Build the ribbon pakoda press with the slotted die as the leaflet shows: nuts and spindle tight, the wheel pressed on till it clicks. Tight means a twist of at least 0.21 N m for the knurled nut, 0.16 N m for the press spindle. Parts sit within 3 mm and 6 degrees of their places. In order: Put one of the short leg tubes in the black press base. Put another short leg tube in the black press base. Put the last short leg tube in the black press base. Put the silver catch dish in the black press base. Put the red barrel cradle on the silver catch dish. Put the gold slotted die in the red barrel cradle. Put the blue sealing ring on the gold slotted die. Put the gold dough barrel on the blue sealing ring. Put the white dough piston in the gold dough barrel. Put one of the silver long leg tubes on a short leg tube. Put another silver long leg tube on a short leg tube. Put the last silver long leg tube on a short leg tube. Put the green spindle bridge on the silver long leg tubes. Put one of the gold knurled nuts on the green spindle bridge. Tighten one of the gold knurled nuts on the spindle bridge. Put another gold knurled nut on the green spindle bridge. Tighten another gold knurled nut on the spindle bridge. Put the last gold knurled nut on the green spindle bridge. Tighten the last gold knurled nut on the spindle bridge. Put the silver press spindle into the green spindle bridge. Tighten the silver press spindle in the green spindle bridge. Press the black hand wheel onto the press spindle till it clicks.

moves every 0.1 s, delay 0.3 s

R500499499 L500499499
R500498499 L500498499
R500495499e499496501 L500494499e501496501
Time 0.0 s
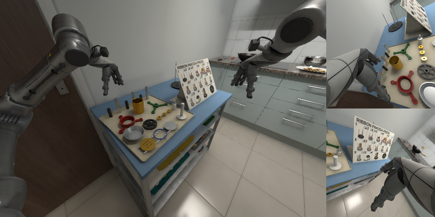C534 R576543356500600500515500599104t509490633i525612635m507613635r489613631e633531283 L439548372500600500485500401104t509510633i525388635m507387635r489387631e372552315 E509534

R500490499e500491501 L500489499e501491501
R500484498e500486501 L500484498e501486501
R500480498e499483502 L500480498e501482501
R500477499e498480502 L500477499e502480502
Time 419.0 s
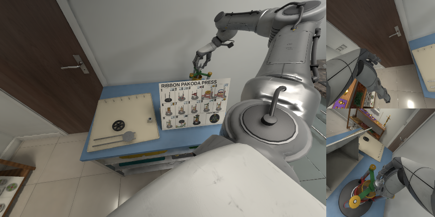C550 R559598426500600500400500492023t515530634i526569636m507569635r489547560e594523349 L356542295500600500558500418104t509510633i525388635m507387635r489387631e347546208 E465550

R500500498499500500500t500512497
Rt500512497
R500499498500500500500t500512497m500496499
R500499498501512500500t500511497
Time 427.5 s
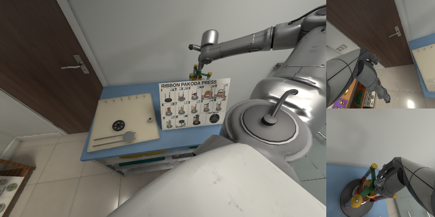C550 R560600425498600500561501579023t515532634i526571635m506570635r489547560e601521343 L356543296500600500558500418104t509510633i525388635m507387635r489387631e347546208 E465550

R501498499498556499500t501512497i499497499
R501498499498556499500t501512497m500498499
R500499498499552499500t500507499i500499500m500499500e458511523
R500499498499542500500t500501500i501500500m500499500
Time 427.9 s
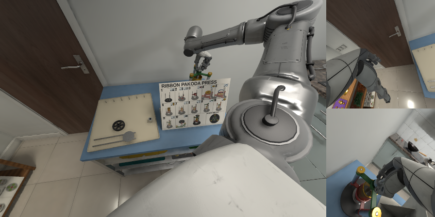C550 R560600425499600501600501508023t515531634i526571635m506570635r488547560e584523355 L356543295500600500558500418104t509510633i525388635m507387635r489387631e347546208 E465550

R501498498499534500500t500499500m500501500e468503513
R501500497498530500500i500501500e462495512
R500498499499522500500t500500499m500502500e466492508
Ri500503500m500502500
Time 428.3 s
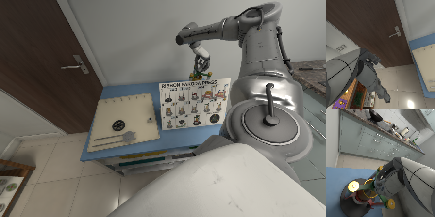C550 R560600425500600501582501443025t515529635i526571635m506570635r488547560e571525362 L356543295500600500558500418104t509510633i525388635m507387635r489387631e347546208 E465550

R500498499500502501500t500498499i500504500m500504500
Ri500503500
R500499498500499500500i500501500
R499499498500483500500t500498500i500501500m500502500r500498504
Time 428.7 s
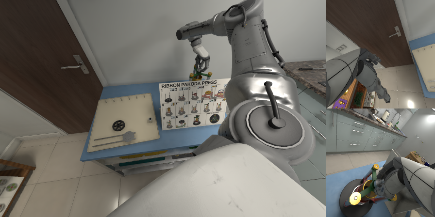C550 R560600425500600500565500424028t515528634i526573635m506572635r488547560e564523364 L356543295500600500558500418104t509510633i525388635m507387635r489387631e348546207 E465550

R499499499500461500500r501497507
R500498498501448500500t500499501r501497507
R500498497501444500500m500501501r500499506e534485482
R500498497501443500500i500501501r500500505
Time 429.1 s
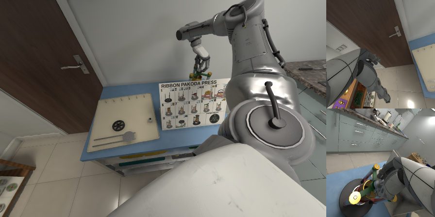C550 R560600425500600500577500437034t514525634i526575635m506576635r489546562e568520361 L356543295500600500558500418104t509510633i525388635m507387635r489387631e347546207 E465550

R500499498500443500500
R500499499500444501500r500500502
R500500498501444501500
R501499498501444501500
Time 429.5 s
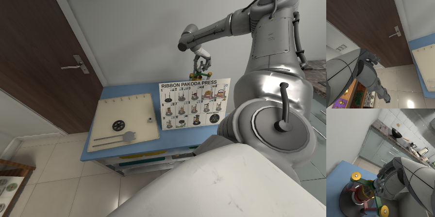C550 R560600425500600500599500514036t514524634i526576635m506577636r489544570e585516353 L356543295500600500558500418104t509510633i525388635m507387635r489387631e347546208 E465550

R501499498501444501500
R501499498501444502500
R501498498500444502500
R502498498501449501500
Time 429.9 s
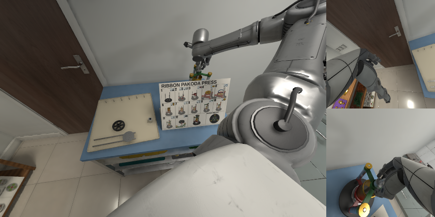C550 R559600425501600499557500582036t514524634i526577636m506577636r489544571e603518339 L356543295500600500558500418104t509510633i525388635m507387635r489387631e347546208 E465550

R501498499501457502500
R501498500501462502500
R502498500501465501500
R502498500500467501500
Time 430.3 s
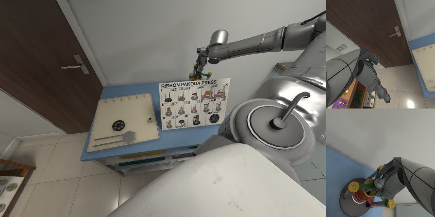C550 R559600425501600499482501598036t514524634i526577636m506577636r489544571e612519330 L356543296500600500558500418104t509510633i525388635m507387635r489387631e347546208 E465550

R501498499500467501500
R500498499500466500500t501504500i500496500m500497500
R499497499500463500500t501506500i500493500m500494500
R498497499499460500500t501506500
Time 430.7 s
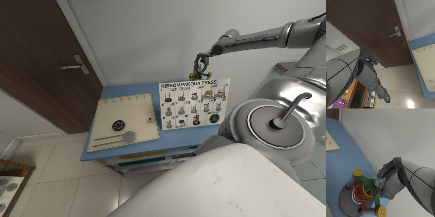C550 R560600425500600500436500577036t514525634i526577636m506577636r489544571e610519332 L356543296500600500558500418104t509510633i525388635m507387635r489387631e347546208 E465550

R498498499499455500500t501505500i499498500m500494500
R499498499499449500500t501504500i499500499m501500499
R499498499498445500500t500501499i499496499m501498499
R499499498498444500500t500505498i500493498m500497498r500500499
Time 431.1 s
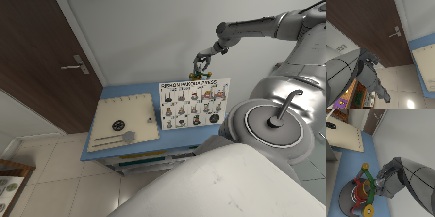C550 R560600425501600501405500530026t515530634i526572636m506572636r489544571e601520343 L356543296500600500558500418104t509510633i525388635m507387635r489387631e347546208 E465550

Rt501509497i499491498m500494498r500500497e467524525
R500500497498513499500t501512497
R502499496499545499500t501512497i499494499m500496499r500500497
R502499496500556500500t501511497r500500497e544477462
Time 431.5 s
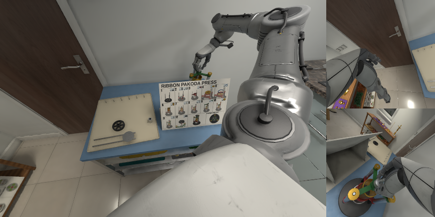C550 R560600426499600501411500455024t515530634i526570635m507570635r489544571e585529356 L356543295500600500558500418104t509510633i525388635m507387635r489387631e347546208 E465550

R501499497500554501500t501511498r500500497
R501500497500549501500t500511497r500500497
R501500497500545500500t500511497m500495498r500501497
R500500497501541501500t500510497r500501497
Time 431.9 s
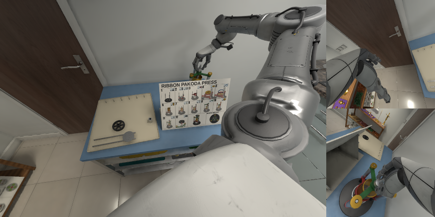C550 R560600426501600500401501515022t515532634i526570636m507570635r489544567e601522343 L356542295500600500558500418104t509510633i525388635m507387635r489387631e347546208 E465550

R500500497501537501500t500510497i499493498r500501497
R500499497501534501500t500510497
R499499498501534501500t500510498r500501498
R499499497501535500500t500509498
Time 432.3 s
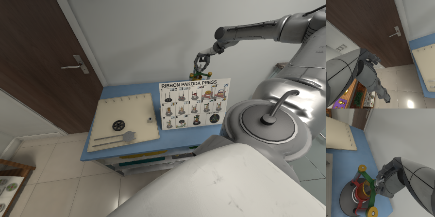C550 R560600426501600499429501570022t516532634i526570636m507570635r489545563e611519332 L356543296500600500558500418104t509510633i525388635m507387635r489387631e347546208 E465550

R499499497501537500500t500510497r500501499
R499499498501541500500t500510497
R499499498501548500500t500509497
R499499499501554500500t500509498
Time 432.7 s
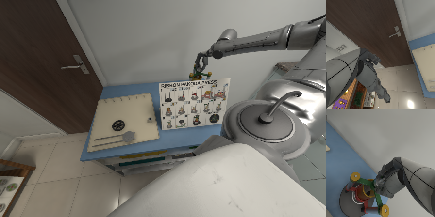C550 R560600425500600499472501596022t516532634i526571636m507570635r489546561e612520330 L356542296500600500558500418104t509510633i525388635m507387635r489387631e347546208 E465550

R499499499500557500500t500509498e470504534
R500499499500558500500t500510498
R500499499500557499500t500510497e457501538
R500499499499557498500t500511497
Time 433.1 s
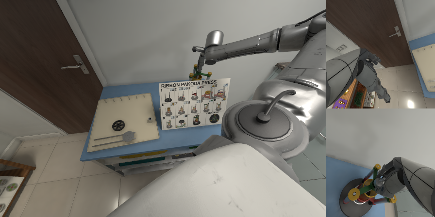C550 R560600425499600500542500591022t516532634i526570636m507570635r489546560e605521339 L356542296500600500558500418104t509510633i525388635m507387635r489387631e347546208 E465550

R500499499499557498500t500511498
R500499499499557499500t500511498e452506531
R501499499499557499500t500511497i499495499
R500499499499552498500t500506498i499497499m500498499
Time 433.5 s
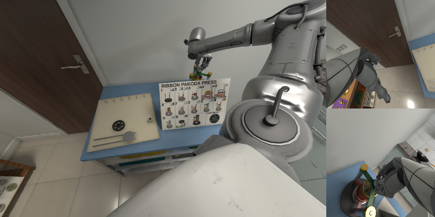C550 R560600425498600500596501529022t515531634i526570635m507569635r489546560e589522353 L356543296500600500558500418104t509510633i525388635m507387635r489387631e347546208 E465550

R500499498499542498500t500501500i500499500m500499500e465509517
R501499498500533499500t500499500i500501500m500501500e470503513
R501499498500529499500e467497511
R500498498500523500500t500500499i500502500m500502500e467494510
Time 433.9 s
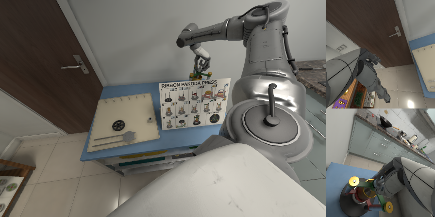C550 R560600425499600500589501454023t515531634i526570635m507570635r489546560e574525361 L356543295500600500558500418104t509510633i525388635m507387635r489387631e347546208 E465550

R500497499t500500499i500502500
Rt499497500i500505500m500505500
R501498498500500499500t499496500i500505500r500498505
Ri499504500m500504500r500497507
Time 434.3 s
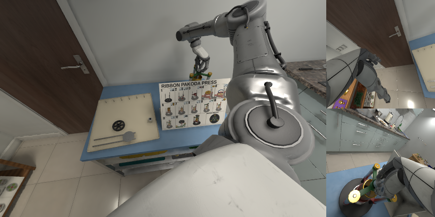C550 R560600425499600500565501424027t515528634i526571636m507571635r489546560e564523364 L356542295500600500558500418104t509510633i525388635m507387635r489387631e347546208 E465550

R500499499500500500500r500498508
Rr500499506
Rr500500504
R500499498500487500500m500501501
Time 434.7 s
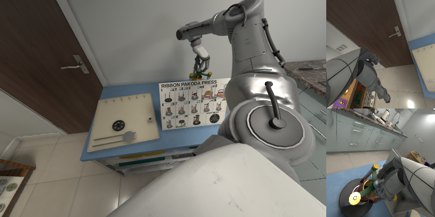C550 R560600425500600500565500424035t514525634i526576636m507576635r489544566e564523364 L356542295500600500558500418104t509510633i525388635m507387635r489387631e347546208 E465550

R501499498500465500500
R501498498500449500500e527483486
R501498498501443500500
R500499498501442500500
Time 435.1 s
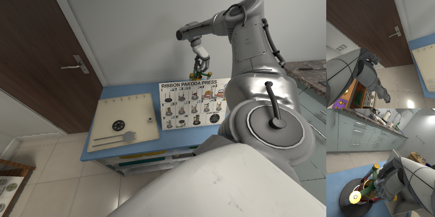C550 R560600425500600500575500434036t514524634i525577636m507577635r489543571e568520362 L356542295500600500558500418104t509510633i525388635m507387635r489387631e347546208 E465550

R500499498500442500500e541495477
R500499499500442501500
R500500498501443501500
R500500498501443501500
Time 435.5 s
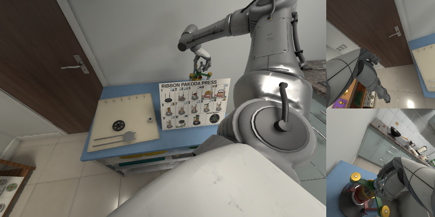C550 R560600426500600499599500512036t514524634i525577636m507577636r489543571e584516353 L356543295500600500558500418104t509510633i525388635m507387635r489387631e347546208 E465550

R500499498501443501500
R501498498501442502500t500503501i500496500m500496500
R501498498500442502500t501504501i500495500m500494500
R501498499501448502500t501505500i500495500m500494500
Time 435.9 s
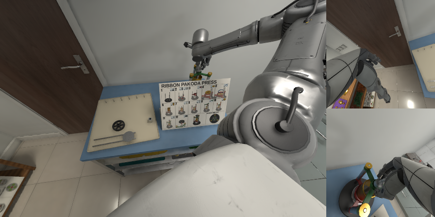C550 R559601425501600499557500582036t514524634i525577636m507577636r489543571e603518340 L356542295500600500558500418104t509510633i525388635m507387635r489387631e347546208 E465550

R501498500501457502500t501506500i500495500m500494500
R501498499501464501500t501506500i500499500m500500499
R501498499501467501500
R502498499500467501500t500503499i500497499m500497499
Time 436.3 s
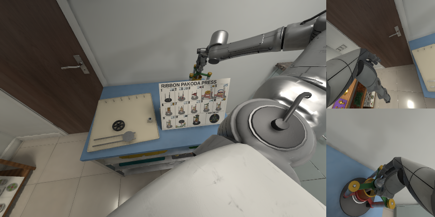C550 R559601425501600499481501598028t515529634i526572636m507572636r489543571e611519331 L356542296500600500558500418104t509510633i525388635m507387635r489387631e347546208 E465550

R501497499500467500500t500506497i499493498m500493498r500500498
R500498499500468500500t501510497i499491498m500491498r500500497
R499498498500484501500t500510497r500500497
R500497498500510500500t500510497m500494498r500500497
